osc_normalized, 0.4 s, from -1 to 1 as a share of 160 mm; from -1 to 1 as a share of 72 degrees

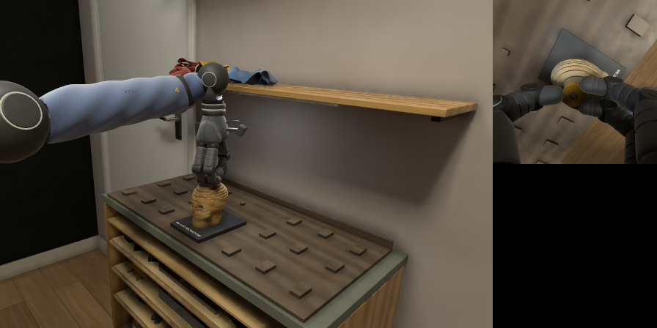R 914 -448 135, 2 -2 -100, -98 -20 -1, 17, tips 0 -25 158, 15 15 159, -15 15 159. Base. Camera 192 -950 441, 84 47 -28, 50 -86 4

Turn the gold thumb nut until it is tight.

[-0.001, -0.001, -0.003, 0.004, -0.004, -0.036, 0.97, 0.000, 0.000, 0.000, 0.000, 0.000, 0.000, 0.000, 0.000, 0.000, 0.000, 0.000, 0.000]
